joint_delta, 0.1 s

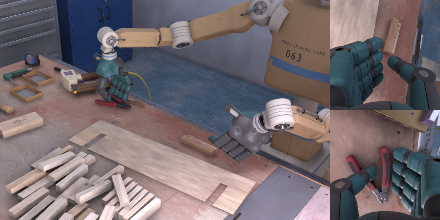R joints 35 59 51 -131 101 -17, 495 -675 29, -6 0 -100, -99 10 6, 32, tips 0 -31 180, 43 27 184, 14 27 184, -14 27 184, -43 27 184. L joints 46 1 79 52 -108 58, 566 -51 105, -12 -68 -72, -89 -25 37, 9, tips 0 19 181, 43 -15 183, 14 -15 183, -14 -15 183, -43 -15 183. Torso joints 454. Camera 1590 529 886, -67 -55 -50, -65 76 3

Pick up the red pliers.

R500498497498501499483t500511500i500488500m500488500r500488500l500488500 Lt500499499i500500500m500500500r500500500l500500500
